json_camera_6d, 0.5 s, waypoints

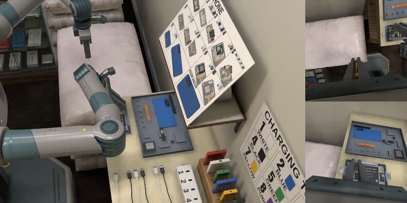R -133 12 1481, 50 45 74, 20 78 -60, 13. L -297 -218 1524, -5 62 79, 22 77 -60, 10. Base. Camera 1219, 5 -62 -79
{"right": {"position": [-0.133, 0.012, 1.481], "rotation": [0.845, -0.444, -0.297, 0.197, 0.776, -0.599], "gripper": 0.013}, "left": {"position": [-0.297, -0.218, 1.524], "rotation": [0.975, -0.142, 0.168, 0.215, 0.774, -0.595], "gripper": 0.010}, "base": [0.000, 0.000, 0.000]}

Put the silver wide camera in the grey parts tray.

{"right": {"position": [-0.132, 0.020, 1.489], "rotation": [0.845, -0.445, -0.297, 0.198, 0.776, -0.600], "gripper": 0.013}, "left": {"position": [-0.297, -0.218, 1.524], "rotation": [0.975, -0.142, 0.169, 0.215, 0.774, -0.595], "gripper": 0.000}, "base": [0.000, 0.000, 0.000]}
